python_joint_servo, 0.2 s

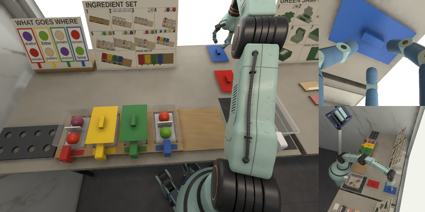R joints 43 49 38 7 82 -18, 490 -455 70, 5 -4 -100, 90 -42 6, 44, tips 0 -30 147, 27 16 147, -26 15 147. Torso joints 180. Base. Head -29 57. Camera 39 177 528, 47 -26 -84, -48 -88 0
arm.servo_j([0.754, 0.847, 0.667, 0.131, 1.424, -0.316])
arm.gripper.move(0.044)
arm.move_thumb(0.000, -0.030, 0.147)
arm.move_index(0.027, 0.016, 0.147)
arm.move_middle(-0.026, 0.015, 0.147)
torso.move(0.180)
base.move(0.000, 0.000, 0.000)
head.move(-0.501, 1.001)

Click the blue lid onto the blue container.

arm.servo_j([0.752, 0.847, 0.695, 0.131, 1.396, -0.317])
arm.gripper.move(0.043)
arm.move_index(0.026, 0.015, 0.147)
arm.move_middle(-0.025, 0.014, 0.147)
